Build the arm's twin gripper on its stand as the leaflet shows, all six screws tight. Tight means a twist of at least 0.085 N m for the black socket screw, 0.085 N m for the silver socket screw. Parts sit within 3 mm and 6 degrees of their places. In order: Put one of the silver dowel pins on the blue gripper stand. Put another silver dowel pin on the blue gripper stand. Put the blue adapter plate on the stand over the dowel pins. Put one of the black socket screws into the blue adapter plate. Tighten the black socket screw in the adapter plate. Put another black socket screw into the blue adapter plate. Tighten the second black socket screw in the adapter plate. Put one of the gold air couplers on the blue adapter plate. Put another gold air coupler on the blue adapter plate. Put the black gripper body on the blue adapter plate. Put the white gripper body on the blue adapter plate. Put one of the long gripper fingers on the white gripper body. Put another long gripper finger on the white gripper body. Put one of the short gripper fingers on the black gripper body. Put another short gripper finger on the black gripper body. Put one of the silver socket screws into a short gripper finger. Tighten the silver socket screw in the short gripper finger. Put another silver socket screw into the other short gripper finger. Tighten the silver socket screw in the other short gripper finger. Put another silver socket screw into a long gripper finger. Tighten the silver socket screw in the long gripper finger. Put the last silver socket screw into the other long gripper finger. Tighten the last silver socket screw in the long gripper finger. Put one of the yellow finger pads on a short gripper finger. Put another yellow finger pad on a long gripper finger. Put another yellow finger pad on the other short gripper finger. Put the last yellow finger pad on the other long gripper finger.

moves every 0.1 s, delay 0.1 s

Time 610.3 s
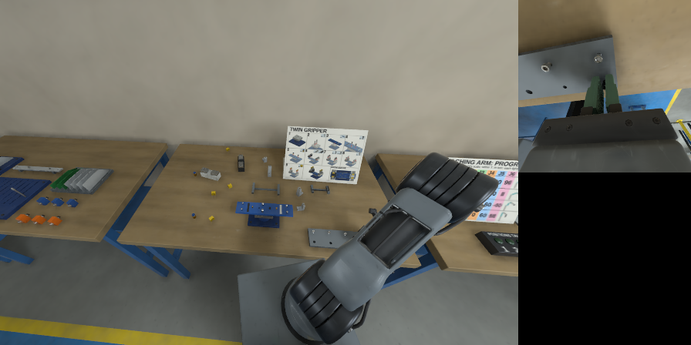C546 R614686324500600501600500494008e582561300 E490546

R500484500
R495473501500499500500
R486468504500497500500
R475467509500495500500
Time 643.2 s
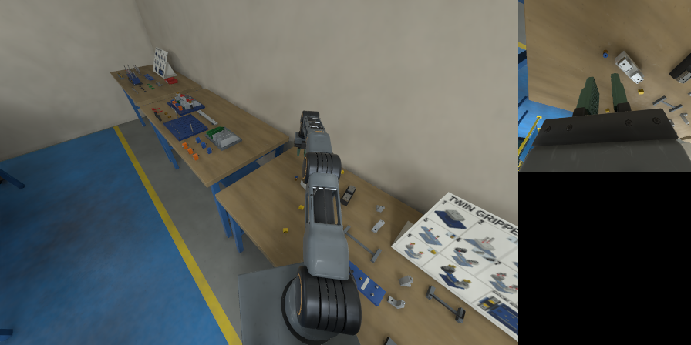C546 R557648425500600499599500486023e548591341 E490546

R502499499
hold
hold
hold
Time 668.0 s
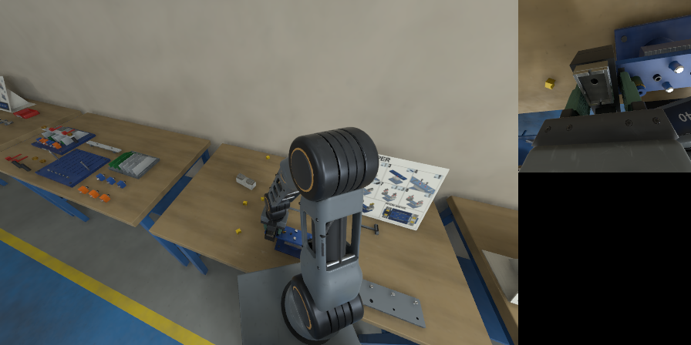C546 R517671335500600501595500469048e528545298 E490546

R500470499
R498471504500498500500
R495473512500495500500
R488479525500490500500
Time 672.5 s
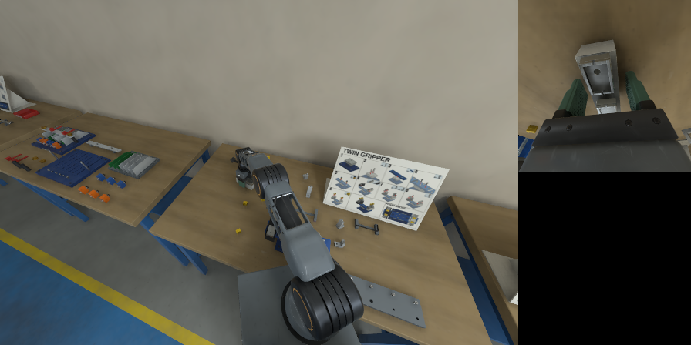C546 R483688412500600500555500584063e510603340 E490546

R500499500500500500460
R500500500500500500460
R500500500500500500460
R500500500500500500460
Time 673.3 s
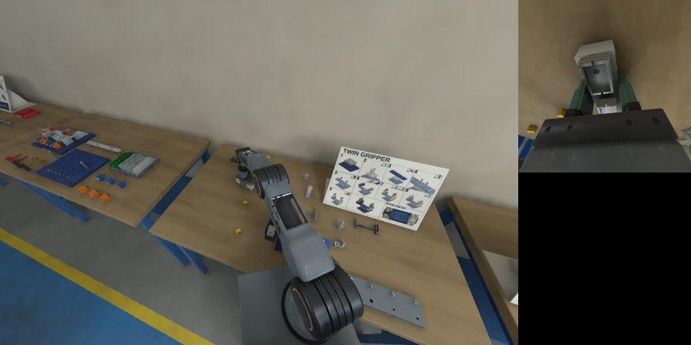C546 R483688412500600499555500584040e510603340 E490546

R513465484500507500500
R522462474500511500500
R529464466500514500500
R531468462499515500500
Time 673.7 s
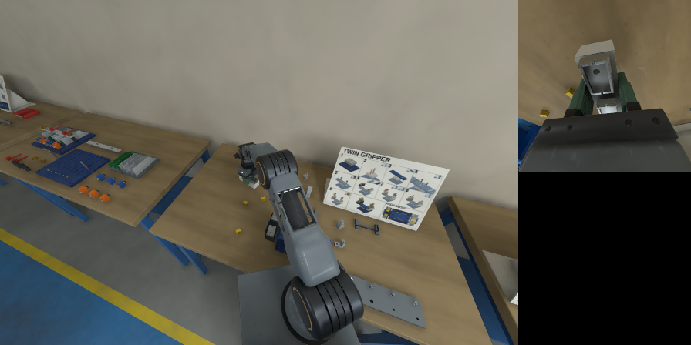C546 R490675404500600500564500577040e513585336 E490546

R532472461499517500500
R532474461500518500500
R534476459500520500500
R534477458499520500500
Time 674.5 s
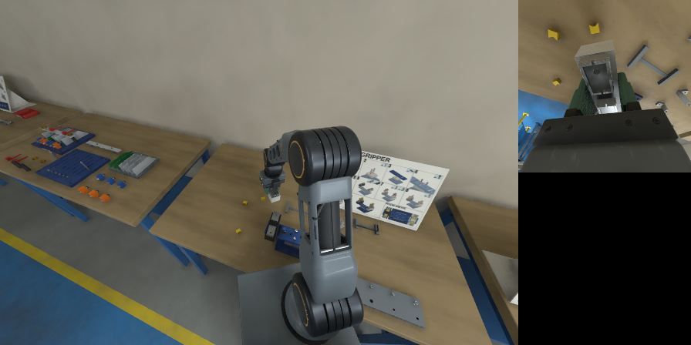C546 R517655370499600500595501532040e529551309 E490546

R536485457499518499500
R536487457499517499500
R535492458500515500500
R533497459500513500500
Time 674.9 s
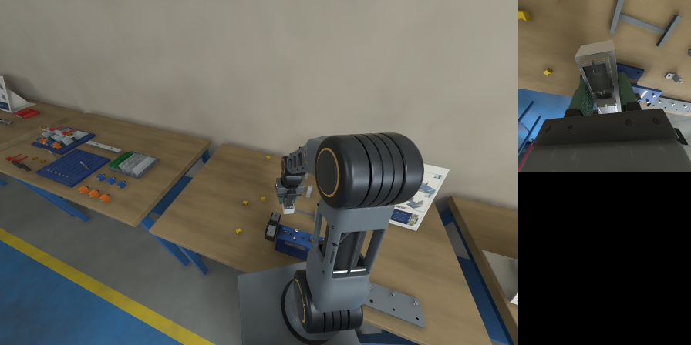C546 R532649352499600501600501507040e535542292 E490546

R526504469499509500500
R517510480499506500500
R508509491
R503504497500501499500
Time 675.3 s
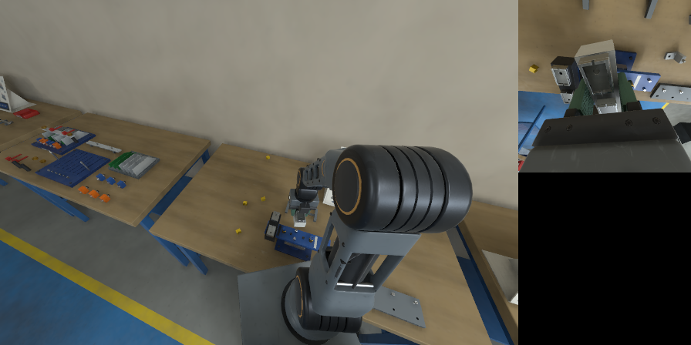C546 R541652341499600500600501495040e538540283 E490546

hold
hold
hold
B496500493
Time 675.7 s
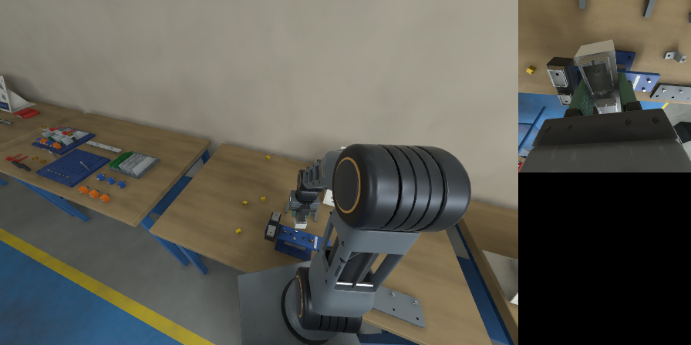C546 R541653340500600500600500495040e538540283 E490546

B489500477
B480501456
R501498498 B473502437
B469502428
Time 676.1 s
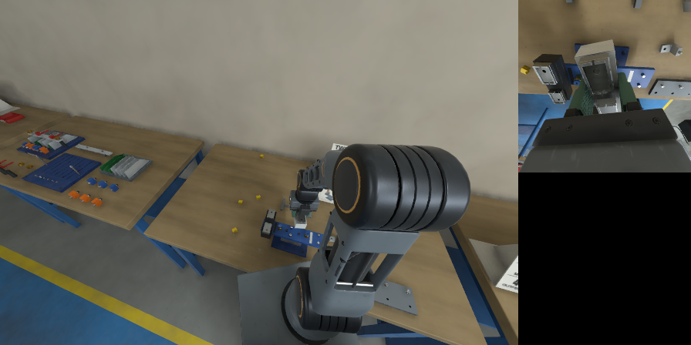C546 R541653340500600500600500495040e538540284 E490546

R501499499 B470503430
R500499501500501500500 B474502437
B482502455
B491501477
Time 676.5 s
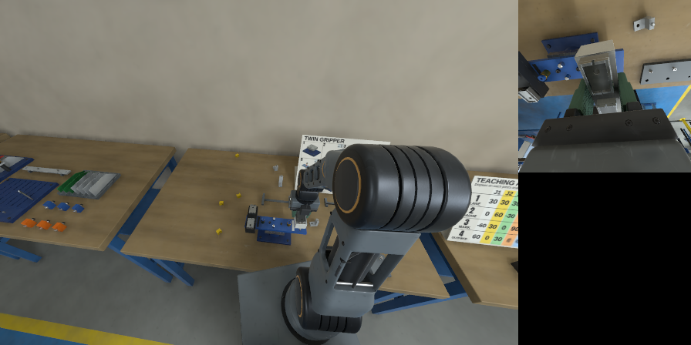C546 R542653341499600501600501494040e538540284 E490546

hold
R499499500500499500500
R499499500
hold
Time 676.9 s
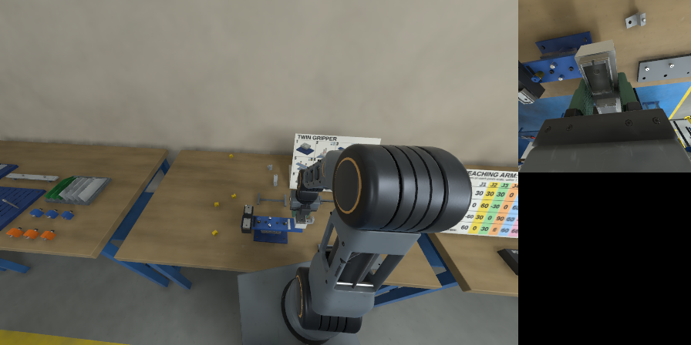C546 R541653340499600500600501495040e538540283 E490546

hold
hold
hold
R499511498 B500500500
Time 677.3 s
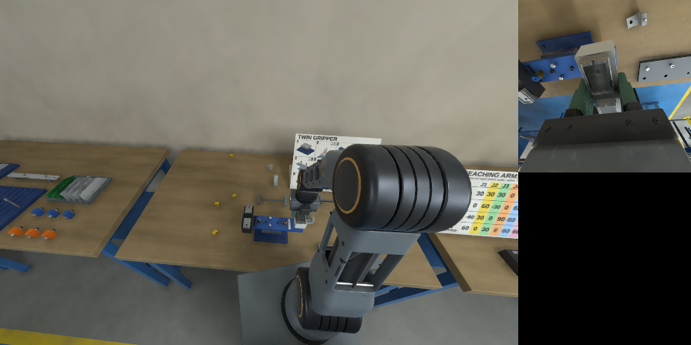C546 R541653341499600501600501495040e538540283 E490546

R498523497
R498526497
R499521498
R500512498
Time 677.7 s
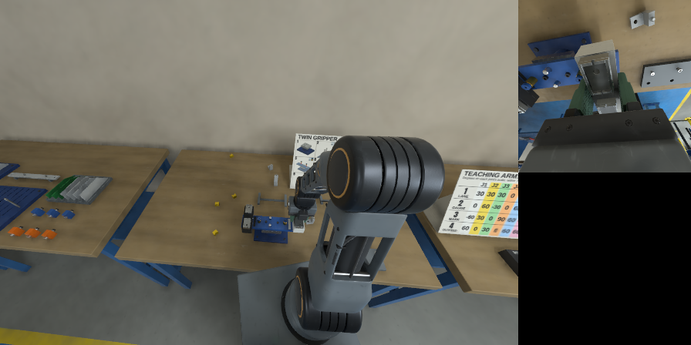C546 R541661339499600500600501495040e539541289 E490546

R500503499
hold
hold
R500502500
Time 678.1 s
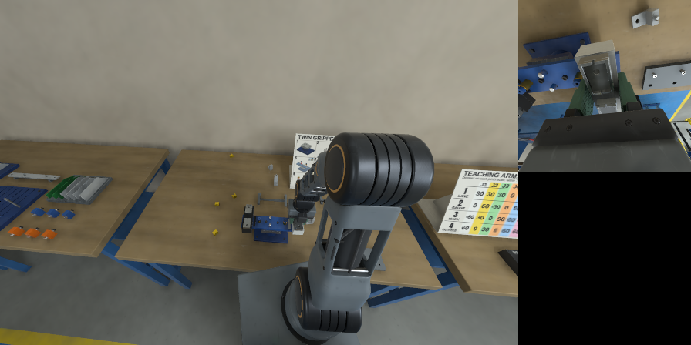C546 R541664339499600501600501495040e539542293 E490546

R500504500
R500505499
R500505500
R500507500
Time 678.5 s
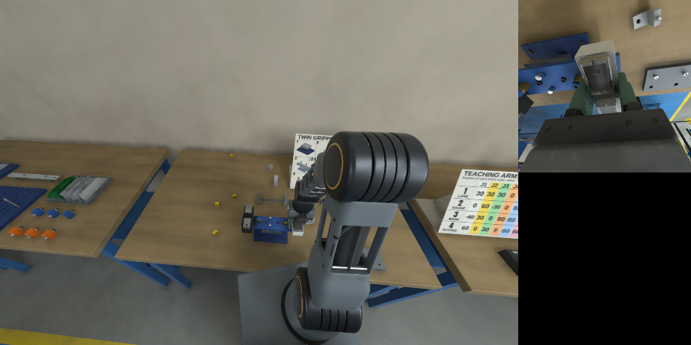C546 R541666339499600501600501495040e539543294 E490546

R500509500
hold
R500501500
hold
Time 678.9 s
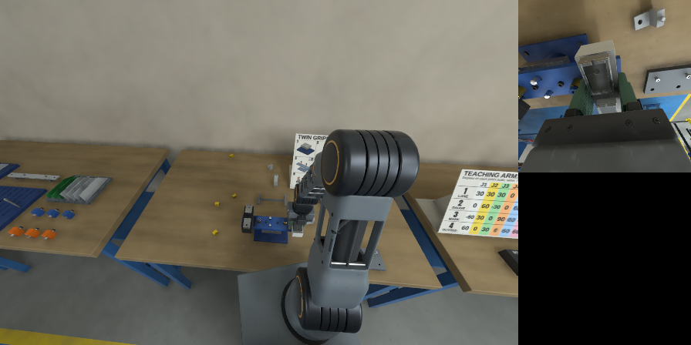C546 R541668339500600500600500495040e539544297 E490546

R500500500501500500500
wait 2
R500505500
R500509500
R500510500
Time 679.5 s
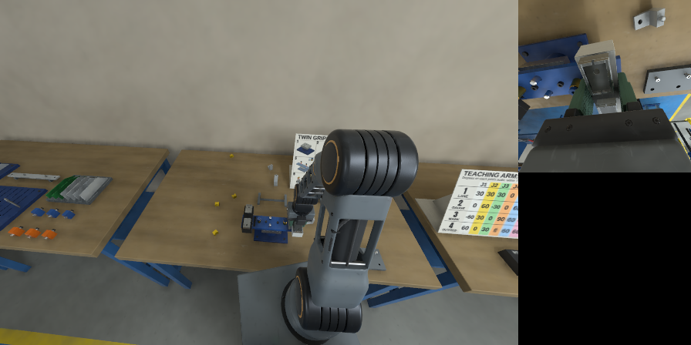C546 R541668339500600500600500495040e539544298 E490546

hold
hold
R500511500
R500512500
hold
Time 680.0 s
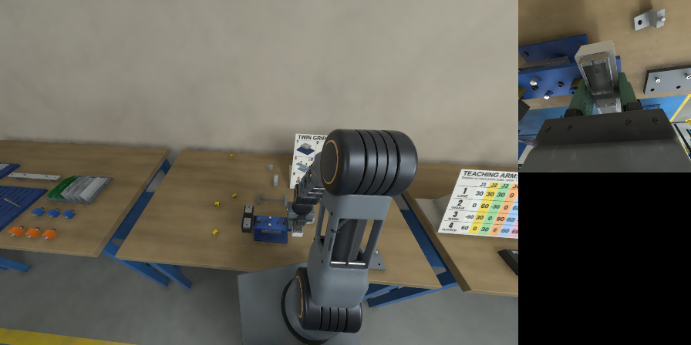C546 R541669340500600501600500495040e539544299 E490546

hold
hold
R500514500500500500510
R500513500500500500508
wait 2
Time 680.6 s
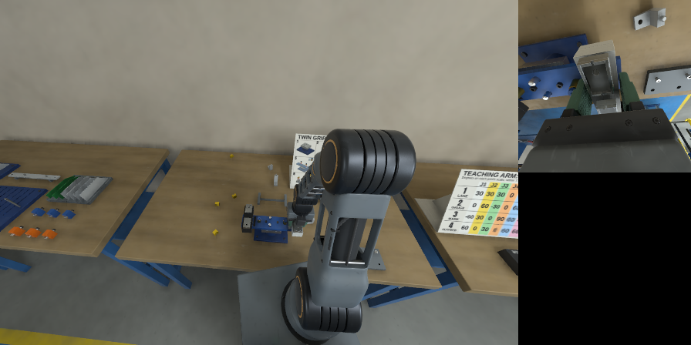C546 R541670339500600500600500495048e539544299 E490546

R500495500
R500482499
R500475500
R500473500
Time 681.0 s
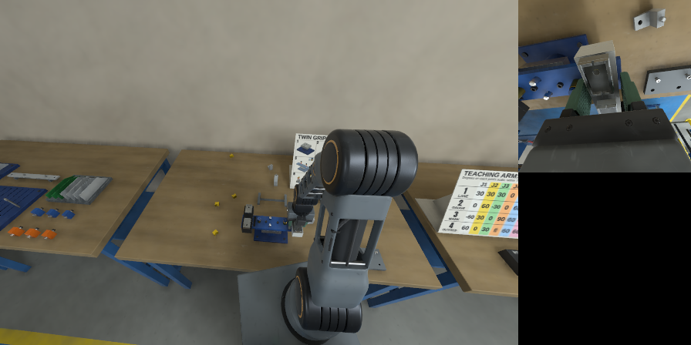C546 R541667339500600501600500495048e539544298 E490546

R501475502500501500500
R503478506500503500500
R510484515500508500500
R519491528499515501500
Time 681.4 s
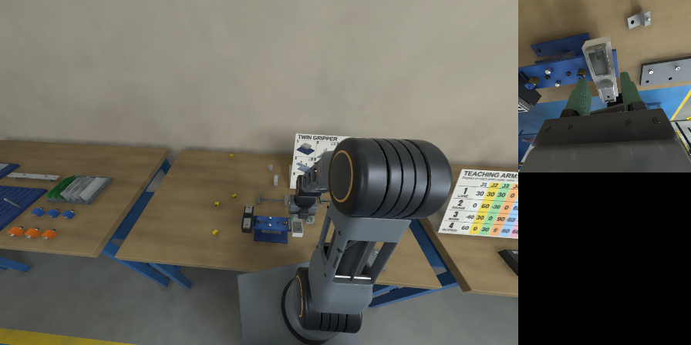C546 R542657341500600501600500492048e539541288 E490546

R526498539499521501500
R528504543499526500500
R529508545500530500500
R529512544500531500500
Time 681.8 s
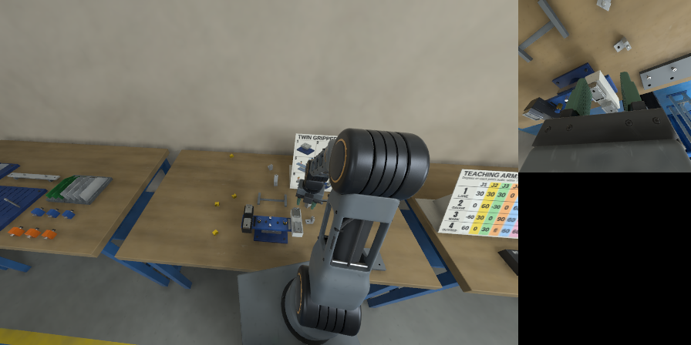C546 R552657357499600500592500460048e542544297 E490546

R529516544500530500500
R528520542500527499500
R522522533500521499500
R513522520501513499500
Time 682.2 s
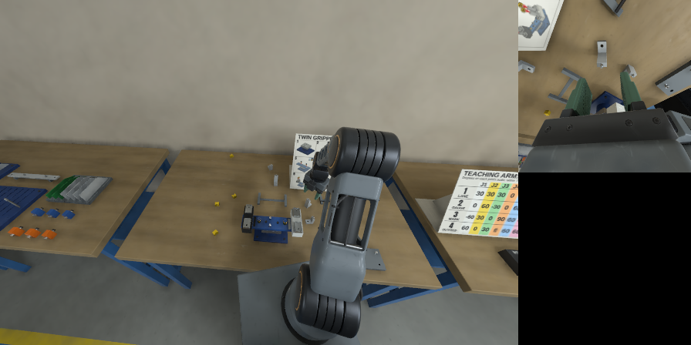C546 R564664374499600499568500427048e549554313 E490546

R506517510501506500500
R502508504
hold
hold
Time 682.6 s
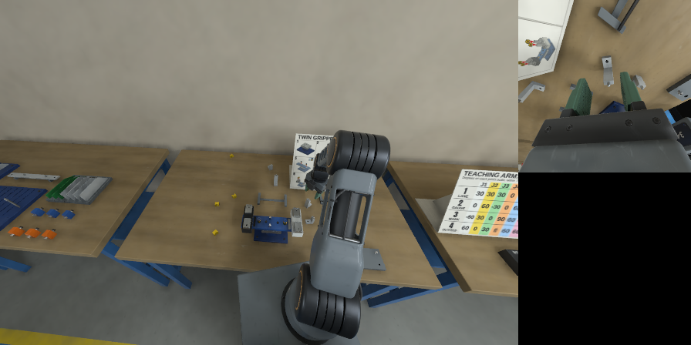C546 R566669378499600500562500421048e551560320 E490546

hold
R493505493500501500495
R487510487
R488513488500501500500
R492514493500501500500
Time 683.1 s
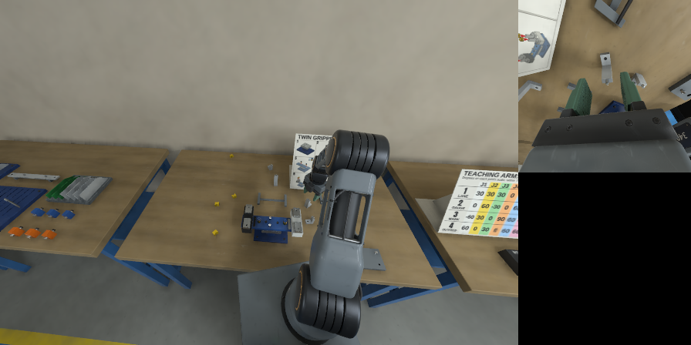C546 R564671376499600500561500421048e550559320 E490546

R497516497
R499517499
R500517500
R500515500
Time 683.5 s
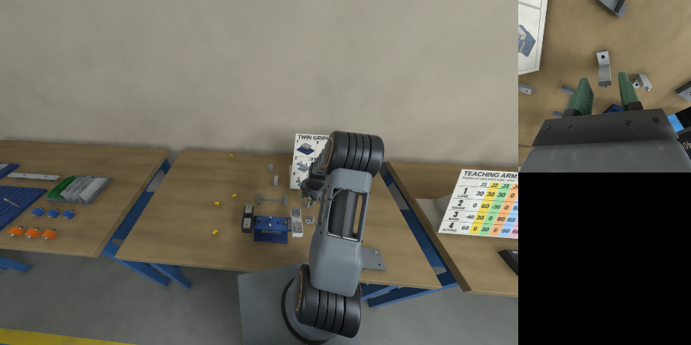C546 R562678374499600500560500420043e550561322 E490546

R500509500
R500504500
hold
hold
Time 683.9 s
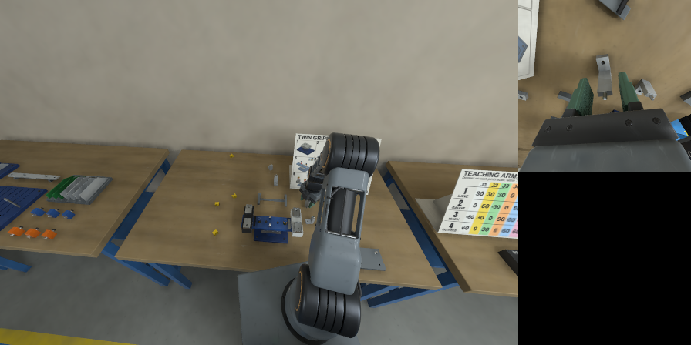C546 R562682374499600500560500420043e551564325 E490546

R500500500500501500500
R500501500
R500502500500501500500
hold
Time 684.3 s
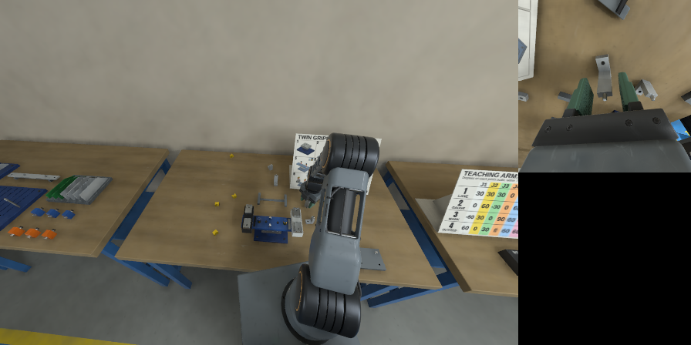C546 R562683374499600500559500420043e551564325 E490546

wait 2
R501499500500500500460
R501500500500500500460
R500500500500500500460
hold
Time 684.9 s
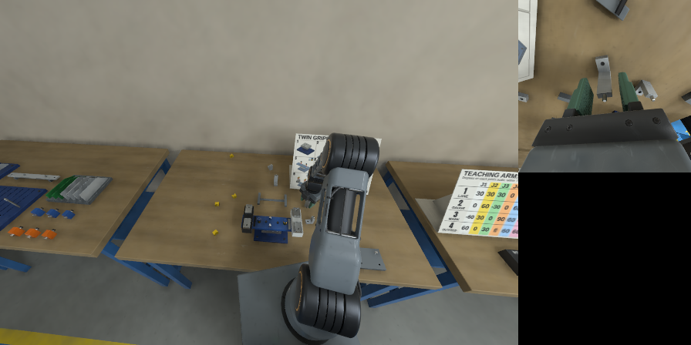C546 R562683374499600500559500419043e551564325 E490546

hold
R500500500500500500465
hold
hold
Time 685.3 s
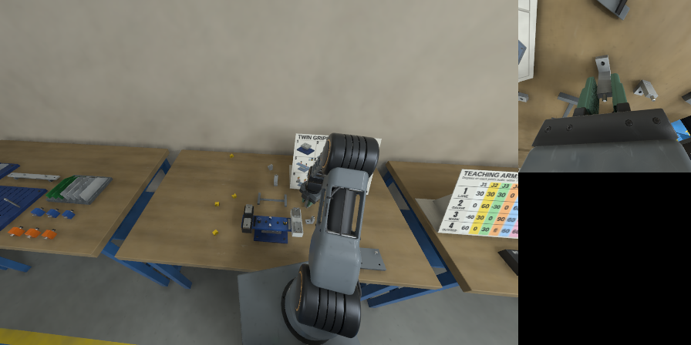C546 R562683374499600500559500419020e551564325 E490546

hold
hold
R499493499500499500500
R497481496500496500500
R493469490499491501500
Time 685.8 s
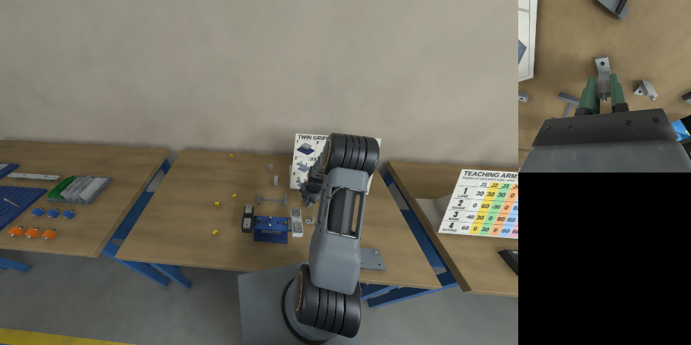C546 R562682374499600500559500420019e551564324 E490546

R489460483498485503500
R485456478498479504500
R483455475498474505500
R481457473498472506500
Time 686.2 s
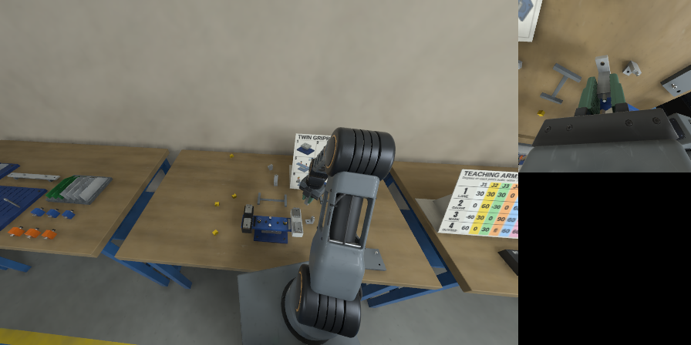C546 R558666368496600498575501433019e547553313 E490546

R480458472498472506500
R479460470498473506500
R479464468499475506500
R480475471499479506500
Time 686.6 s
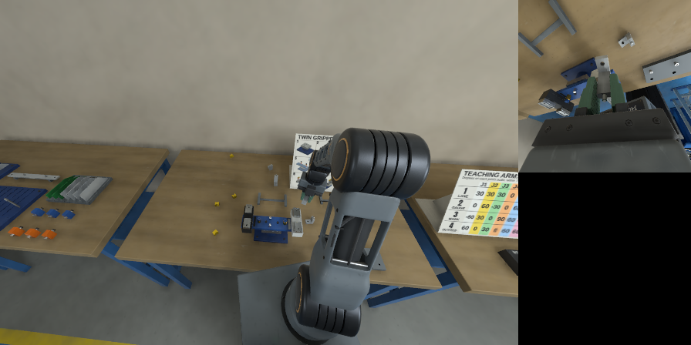C546 R550649356490599493594507467019e543544296 E490546

R484490476499485504500
R489505484499490503500
R494516492500494502500
R497517496500496501500
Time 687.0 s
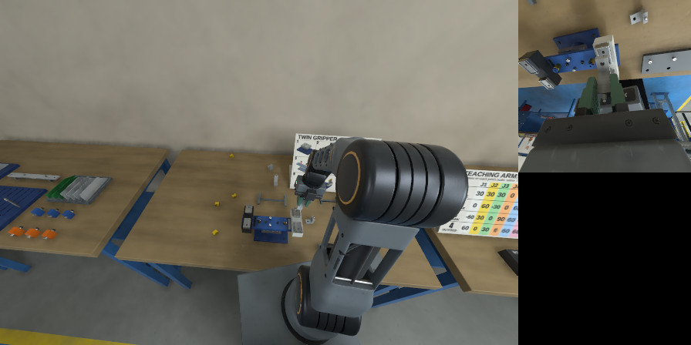C546 R543643346486599490599513490019e540540286 E490546

R499509499
hold
hold
hold
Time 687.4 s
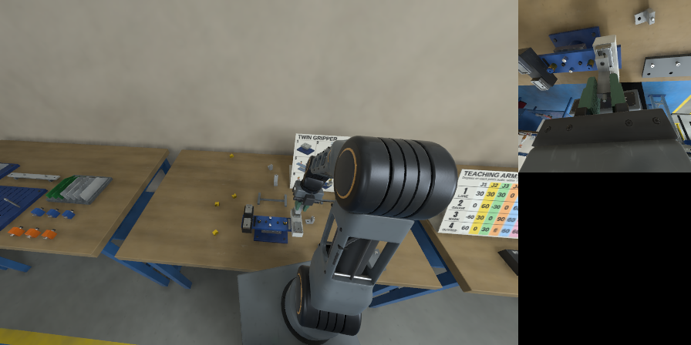C546 R542648345486598490599514494019e540541288 E490546

R500503501500499501500
R501505502500498501500
R501506502
R500505501
